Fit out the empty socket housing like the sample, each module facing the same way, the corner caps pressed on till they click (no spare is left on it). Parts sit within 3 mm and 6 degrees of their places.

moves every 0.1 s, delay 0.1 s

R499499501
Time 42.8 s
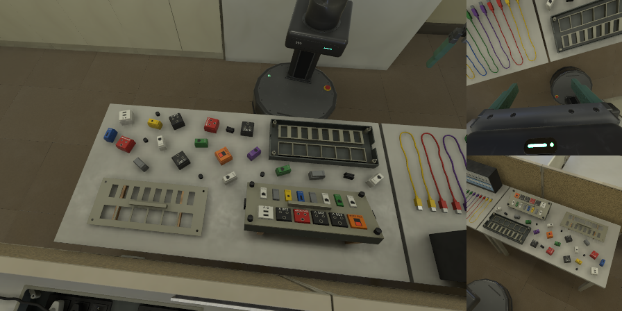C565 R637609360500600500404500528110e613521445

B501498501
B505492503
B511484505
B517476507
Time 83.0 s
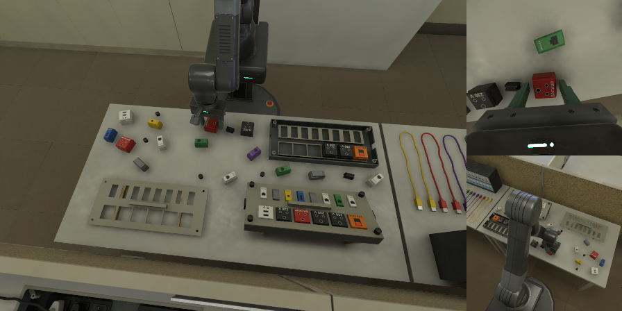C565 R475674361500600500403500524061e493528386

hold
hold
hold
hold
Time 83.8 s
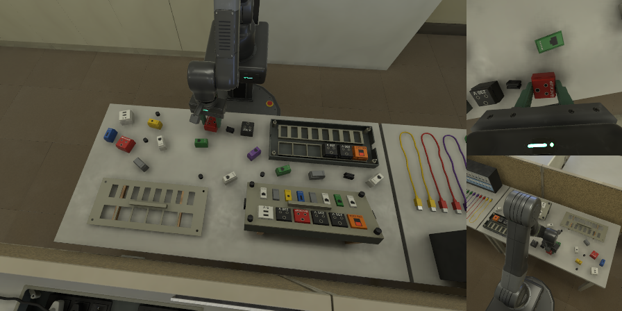C565 R475671361500600500403500524044e493527388

R508467499500504500500
R519477496500509500500
R533488491500515500500
R547495486500521500500
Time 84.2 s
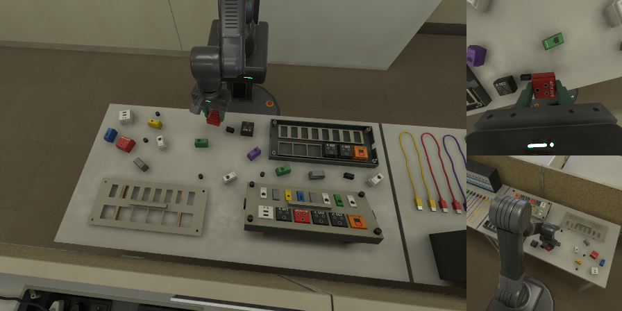C565 R481659359500600500406500533044e497520400

R557499483500525500500
R562500482499528500500
R563500482499529499500
R564500482499529499500
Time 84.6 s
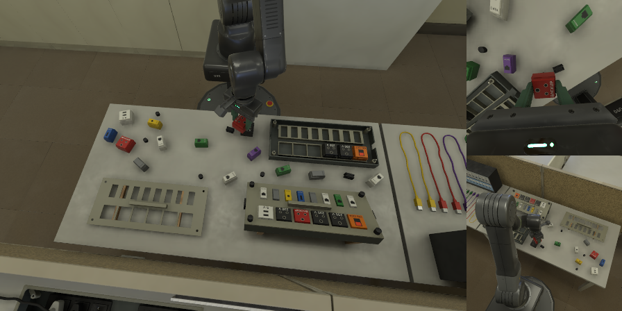C565 R506659352499600500425499566044e509520400

R564500481500529499500
R564500481500529499500
R563500481500529499500
R563500481499529499500
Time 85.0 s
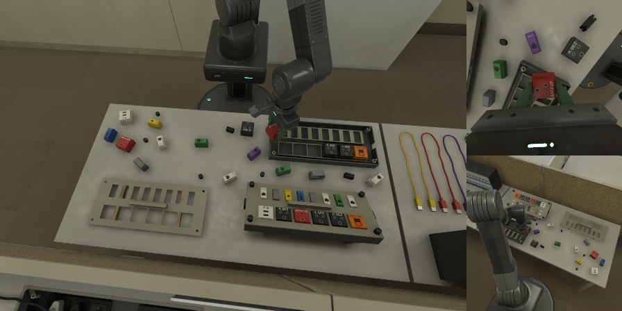C565 R533659344499600500460499592044e522524398

R561500482499528499500
R556500484500526499500
R545503487500521499500
R531507491499514499500
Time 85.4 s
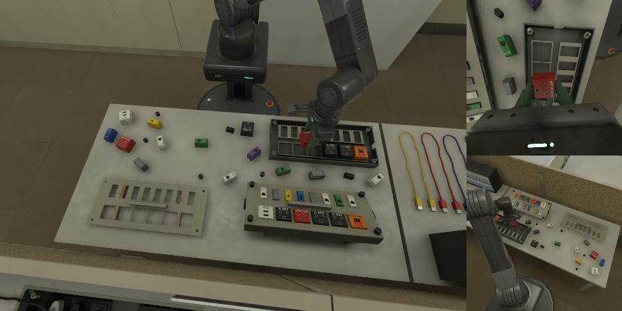C565 R558659337499600500498500600044e535530395

R517512495499508499500
R506516498500504500500
R500515500500501500500
R499507501
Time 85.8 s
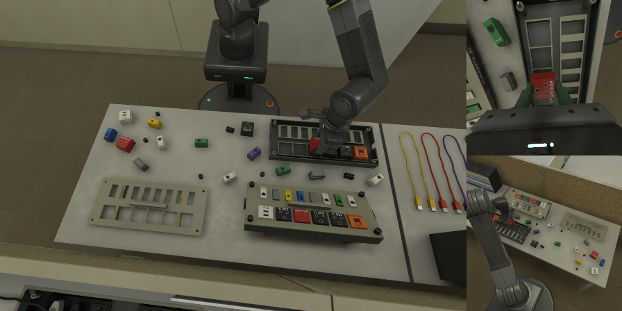C565 R565664335499600500509500600044e542536391

hold
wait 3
R499499500
hold
hold
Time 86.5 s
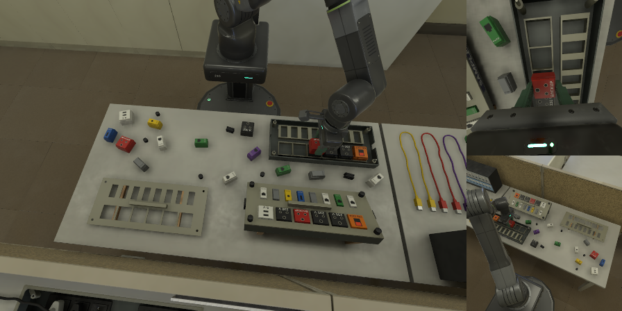C565 R565666335499600500509500600044e542537390

R499499501
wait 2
R499501500500500499500
R499503500
R499504500
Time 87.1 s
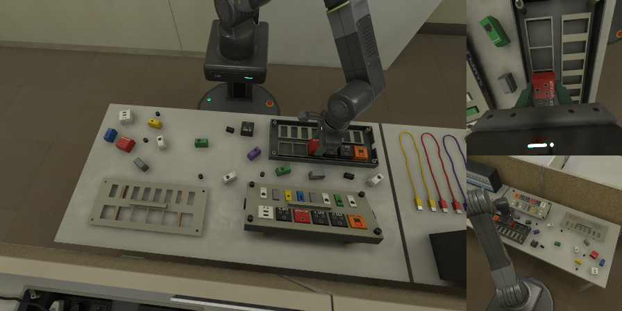C565 R565667334500600500509500600044e542537390

R500504501
R500505501
R499505501
R499505501
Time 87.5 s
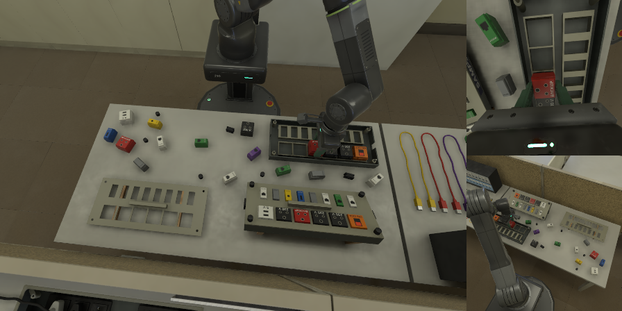C565 R565669334500600500509500600044e543538389

R499505501
R499505501
R499504501
R499504501
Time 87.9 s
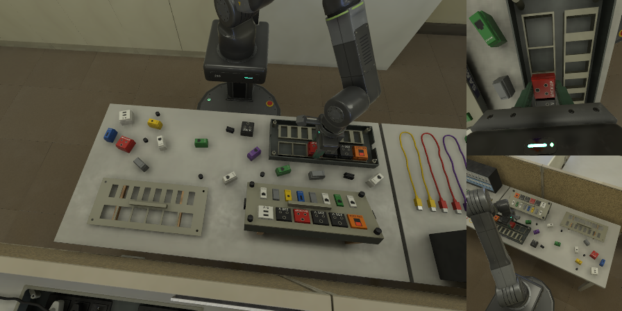C565 R565672334500600500509500600044e544539388

R499504501
hold
hold
R499500501500500500514
R499500501500500500507
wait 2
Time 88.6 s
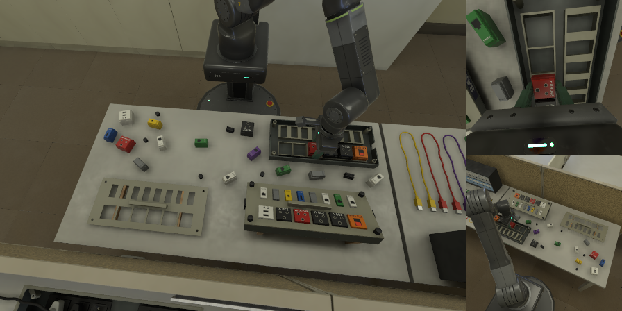C565 R565673334500600500509500600044e544540387

hold
hold
R500498500
R500491501
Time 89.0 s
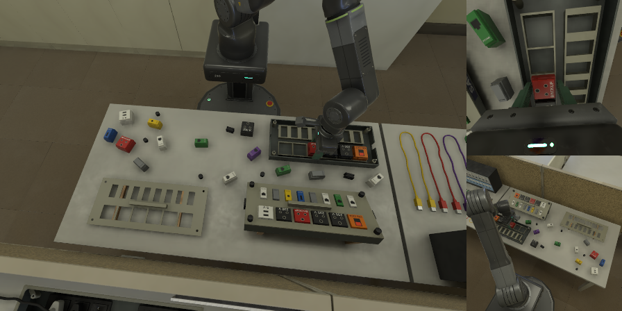C565 R565673334500600500509500600051e544540387

R499483501
R496476502
R492476504
R483484508500501500500
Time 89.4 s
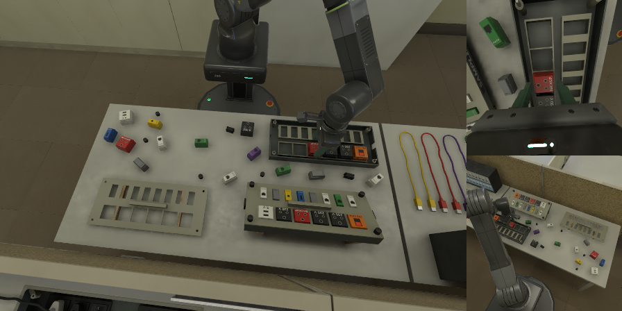C565 R564666334500600500509500600051e542537390

R472493512
R458498517500501500500
R448499521500501500500
R443499523500502500500
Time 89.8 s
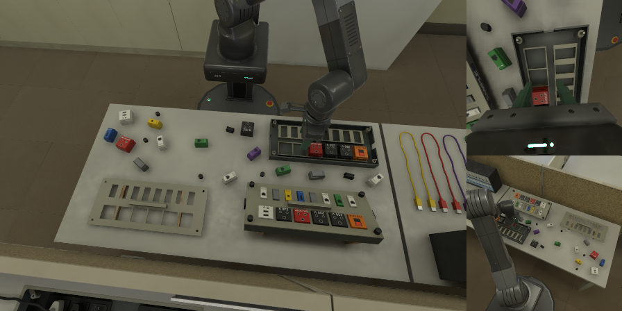C565 R550663340500600500511500599051e535531393

R442499524500502500500
R441499525500502501500
R442499524500502501500
R449500521
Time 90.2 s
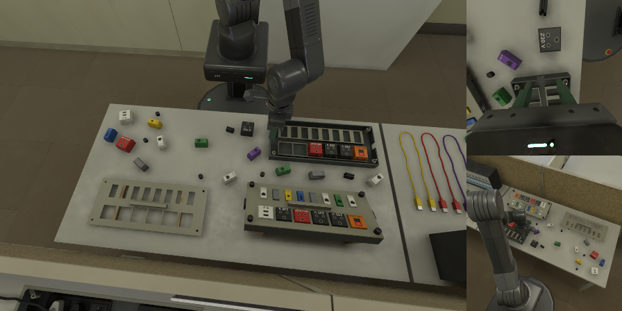C565 R525663350500600500513500599051e522525397

R458501517
R471504512500501501500
R483507508
R493506504
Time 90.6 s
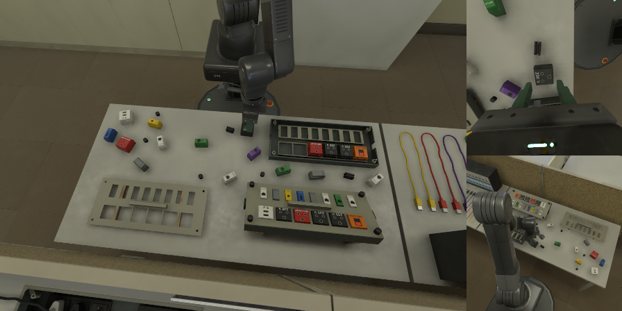C565 R509664356500600499515500599051e513522398

hold
R499499500500500500500
hold
hold
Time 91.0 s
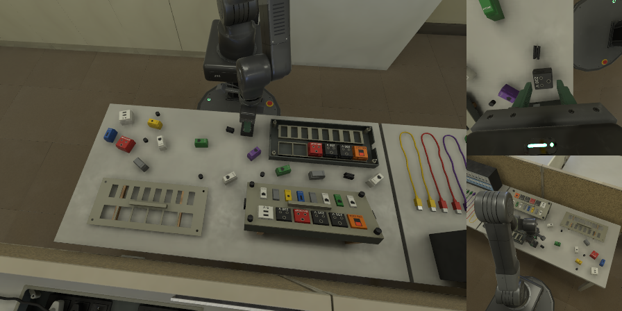C565 R508665357500600500515500599051e513523397

hold
hold
R501500500
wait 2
R499500501500500500510
R499501500
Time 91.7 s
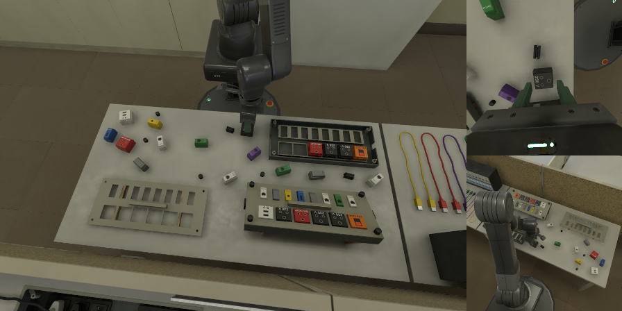C565 R508665357500600500515500599051e513523396

R498503499
R499510500
R499518501
R500519501
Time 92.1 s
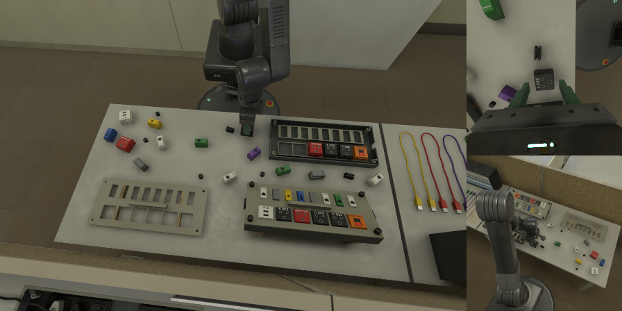C565 R508667356500600500515500599061e514524394

R500515500
R500508501
R499502501
hold
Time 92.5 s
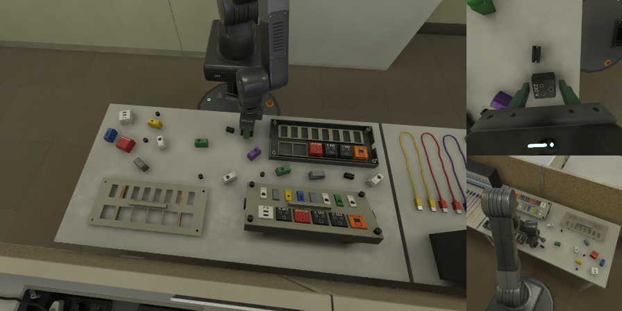C565 R508674356500600500515500599061e515528388

hold
R500499501500500500471
hold
hold
hold
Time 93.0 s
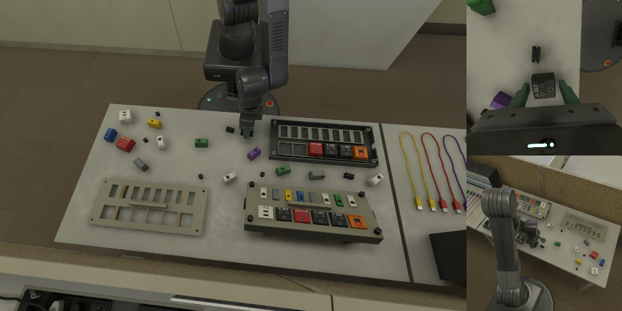C565 R508674356500600500515500599060e515528388

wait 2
R500499500
R500493500
R500484500
R500472501500499500500
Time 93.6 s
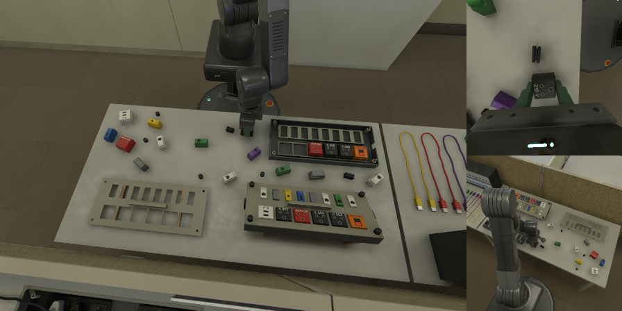C565 R508673356500600500515500599044e515528389

R501466501500497500500
R504471499500490500500
R508482496500482500500
R513493494500472500500
